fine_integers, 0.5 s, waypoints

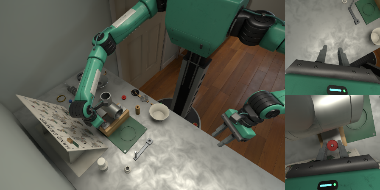R 684 -141 106, -34 1 -94, 11 99 -3, 31. L 484 357 263, 40 -23 -89, -62 -78 -8, 33. Base. Camera 891 289 864, -50 -39 -77, -63 77 2
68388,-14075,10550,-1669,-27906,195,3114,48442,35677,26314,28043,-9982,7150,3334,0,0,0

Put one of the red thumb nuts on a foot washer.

68390,-14023,10631,-15553,-23765,2672,0,48457,35685,26305,28040,-9980,7156,3334,5,5,1
